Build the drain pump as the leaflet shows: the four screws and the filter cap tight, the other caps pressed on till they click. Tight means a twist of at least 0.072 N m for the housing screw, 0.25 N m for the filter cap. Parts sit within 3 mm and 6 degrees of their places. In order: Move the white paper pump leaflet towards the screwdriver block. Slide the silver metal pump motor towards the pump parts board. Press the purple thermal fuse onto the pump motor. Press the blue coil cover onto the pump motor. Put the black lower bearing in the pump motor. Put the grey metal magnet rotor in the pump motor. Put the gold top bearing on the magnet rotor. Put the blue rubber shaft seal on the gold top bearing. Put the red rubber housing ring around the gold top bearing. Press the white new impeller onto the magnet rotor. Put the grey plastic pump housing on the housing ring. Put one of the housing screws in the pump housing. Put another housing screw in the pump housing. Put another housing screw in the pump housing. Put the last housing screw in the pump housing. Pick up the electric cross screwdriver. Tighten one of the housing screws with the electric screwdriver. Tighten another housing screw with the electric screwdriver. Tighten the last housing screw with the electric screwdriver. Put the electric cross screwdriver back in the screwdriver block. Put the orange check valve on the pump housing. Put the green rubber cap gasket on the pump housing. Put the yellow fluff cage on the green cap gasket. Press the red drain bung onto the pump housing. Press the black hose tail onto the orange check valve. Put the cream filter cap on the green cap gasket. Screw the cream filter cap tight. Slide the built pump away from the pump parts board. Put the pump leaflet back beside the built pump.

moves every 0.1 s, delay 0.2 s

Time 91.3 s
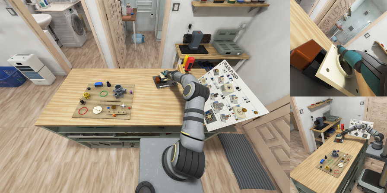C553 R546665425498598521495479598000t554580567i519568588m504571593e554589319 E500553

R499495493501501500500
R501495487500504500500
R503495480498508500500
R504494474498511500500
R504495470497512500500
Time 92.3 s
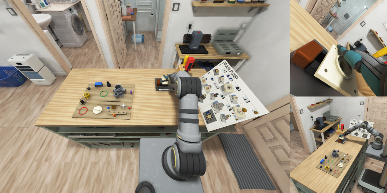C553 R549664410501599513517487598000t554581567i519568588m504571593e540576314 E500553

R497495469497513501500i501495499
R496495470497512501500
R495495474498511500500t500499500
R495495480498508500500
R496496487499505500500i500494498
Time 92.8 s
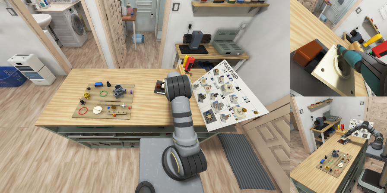C553 R548664399501600507534493594000t555580567i519569588m504571593e527570309 E500553

R497496493t499500501
hold
hold
Rt499501500
R498496498i501496499
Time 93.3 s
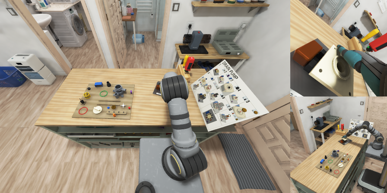C553 R548663393501600504542496591000t554580567i519567588m504571593e523569307 E500553

R495496494t500501500
R492496489t501500500
R488497481i500497499
R485497475
R482497471502500499500
R480497469
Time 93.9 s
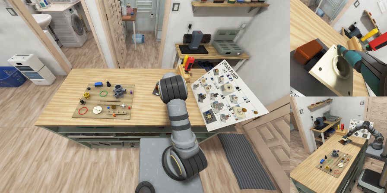C553 R546663390501600504542496590000t554581567i520568588m504571593e521567304 E500553

R479497469501500499500
R480497470i500494498
R482497474501500499500t501498501
R486497480t501498502
R490497488t501497502
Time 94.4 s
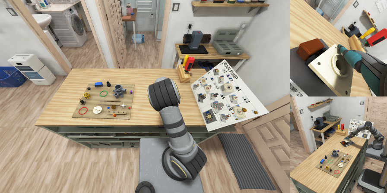C553 R540663379501600504544496590000t553582566i519569588m504571593e512564296 E500553

Rt502497502
R496497498
Rt501498502
Rt500498502i501498498
hold
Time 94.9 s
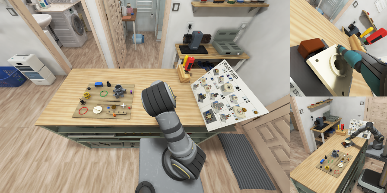C553 R537663373501600505545496589000t553581566i519566588m504571593e508563292 E500553

R497498501t502497503i501499498
R495498505t503497504i501499499
R491499509t504496504
R486499512t501498503i501500499
R483499510t501498503
R482499504i500501499
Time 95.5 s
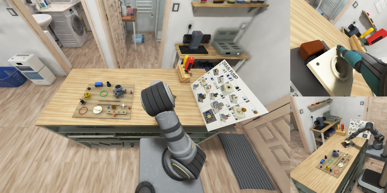C553 R536663374501600505545495589000t554580567i520565588m504571593e508564293 E500553

R481498496t501499501
R481497488t499501498
R479496482t500501498
R479496478t500501498
R482496477t500501499i500495499
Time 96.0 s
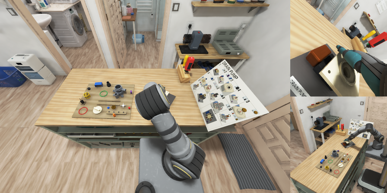C553 R528663374501600504544495590000t554579568i520571588m504571593e504565291 E500553

R485496480i500494499
R488497484i499493499
Ri499493499
hold
hold
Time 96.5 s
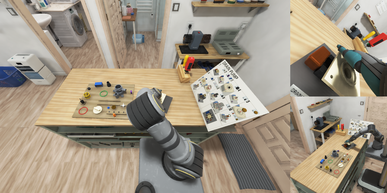C553 R521663366501600504544496590000t554580567i520569588m504571593e499565283 E500553

Ri499495498
hold
R499497497
R497496493501501500500
R495496489
R492497485501502500500
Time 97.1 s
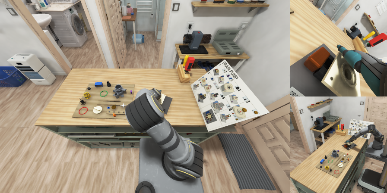C553 R521663366501600504544496590000t554581567i520567588m504571593e498565282 E500553

R491498482502503500500
R491498480502504499500e489502479
R491498481502504499500e491501480
R493498483e493501482
R495497487501502500500e493502485
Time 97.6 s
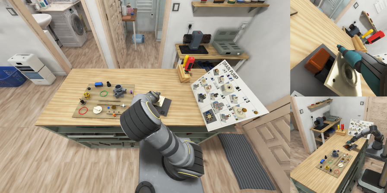C553 R518663359501600504548496588000t554581567i520568588m504571593e496565276 E500553

R497497491i499495499e495502489
Re496502493
hold
hold
hold
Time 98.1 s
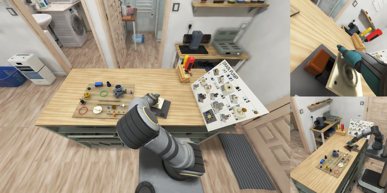C553 R516663356501600504550496587000t554581567i519567588m504571593e494565272 E500553

hold
R501498500
R501498501i499497499
R503498506
R505497511i500498499
R507491513
R506483511i500501499
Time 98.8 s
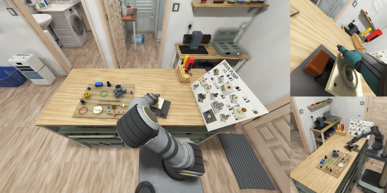C553 R516663357501600504550496587000t554581567i519565588m504571593e494565273 E500553

R503467507501499500500i500501499
R499453503500497500500i500502500
R492444502498493501500i501502501
R487444502495489502500
R486451502495488502500
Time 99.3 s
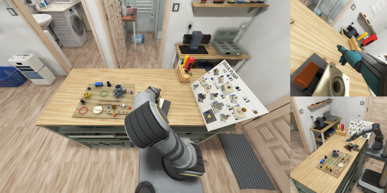C553 R517650361501600505548495588000t554581567i519566587m504571593e500560272 E500553

R489462502496489502500
R493477502497493501500
hold
hold
hold
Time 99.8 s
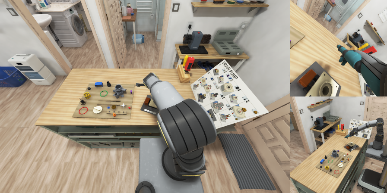C553 R512633361499600499534501594000t554581567i520567588m504571593e517550267 E500553

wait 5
B500502500
R501500501 B500507500
B500515500
B500524500
B499532500
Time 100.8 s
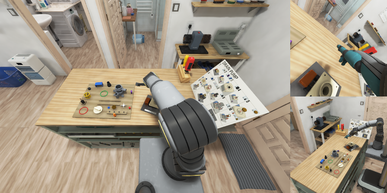C553 R512633361498600499534502594000t554581567i520567588m504571593e517550268 E500553

R499500500 B499539499
B500546499
B500552499
B499558500
B499562500
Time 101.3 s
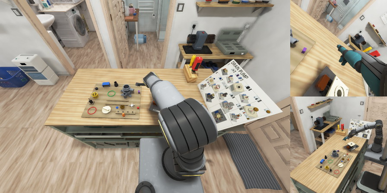C553 R512633361498600499534502594000t554581567i520567588m504571593e517550268 E500553

B500566499
B500569499
B499571499
B499572499
B499572499
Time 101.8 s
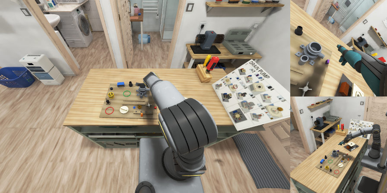C553 R512633361499600499534502594000t554581567i520567588m504571593e518550268 E500553

B499571499
B499569500
B500566500
B500563499
B499558499
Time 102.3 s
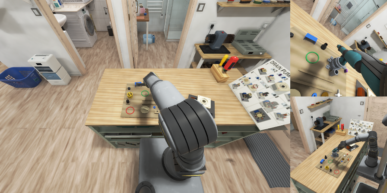C553 R512633361499600499534502594000t554581567i520567588m504571593e518550268 E500553

B499552499
B500546500
B500540500
B500532500
B500524499
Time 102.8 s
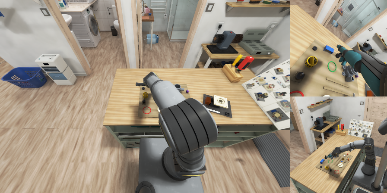C553 R512633361499600499534502594000t554581567i520567588m504571593e518550268 E500553

B500516500
B499508500
hold
hold
hold
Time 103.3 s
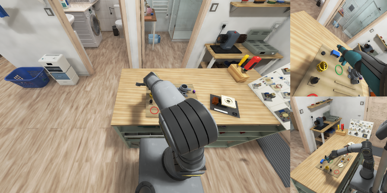C553 R512633361499600499534502594000t554581567i520567588m504571593e519550268 E500553

hold
hold
hold
Rt500499500i500501501
Rt508488507i500504507m500501501
Rt509464523i500511515m500504505
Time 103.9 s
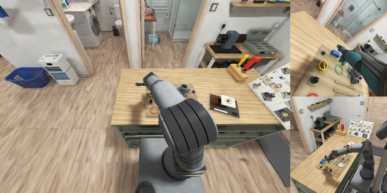C553 R512633361499600499534502594000t554581567i520567588m504571593e518550268 E500553

Rt491439534i500517514m501513510
Rt457425529i500518507m501514509
Rt456443515i500507503m501513506
Rt469467501
Rt488485497i500499500
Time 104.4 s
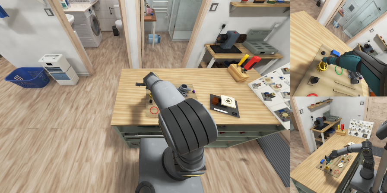C553 R512633361499600499534502594050t549523602i520587604m505583603e518550268 E500553

Rt492494498i500501500
Rt494498499
Rt496502501i500499501m500499500
R508501503500503500500t498510501i500490501m500494500
R520502506500507501500t499515501i500487501m500488500
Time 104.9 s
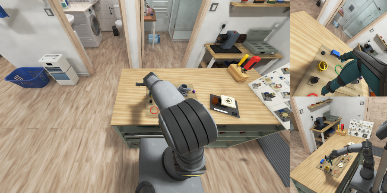C553 R512633361499600499534502594081t514490603i520589604m505590606e518550268 E500553

R536504510499511501500t500511501i500488500m500489500
R550506513499515501500t500508501i500490500m500489500
R557507514499518501500t500503499i500489500m500488500
R561508514499520501500t500502498i500489500m500488500
R561508514499520502500t500505499i500489500m500488500
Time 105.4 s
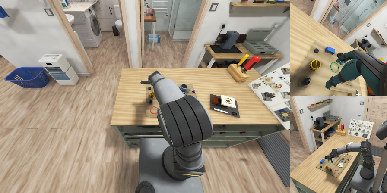C553 R522634364497600498545503589058t513504606i520573606m505577606e517551271 E500553

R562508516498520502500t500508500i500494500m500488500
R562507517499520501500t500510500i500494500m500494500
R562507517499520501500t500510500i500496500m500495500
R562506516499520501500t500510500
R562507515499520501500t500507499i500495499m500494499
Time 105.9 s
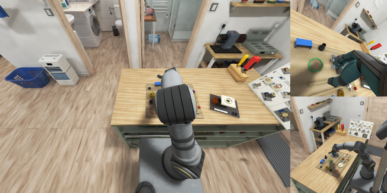C553 R549638371494600497570507571034t513513605i520559606m505559606e517555284 E500553

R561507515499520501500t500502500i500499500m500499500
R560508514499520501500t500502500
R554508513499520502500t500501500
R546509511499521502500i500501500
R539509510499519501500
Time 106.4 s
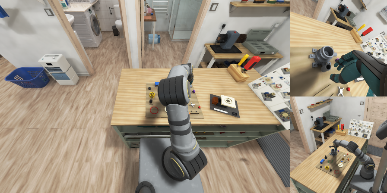C553 R575641378491600497588509546021t513522605i520555605m505555605e522563301 E500553

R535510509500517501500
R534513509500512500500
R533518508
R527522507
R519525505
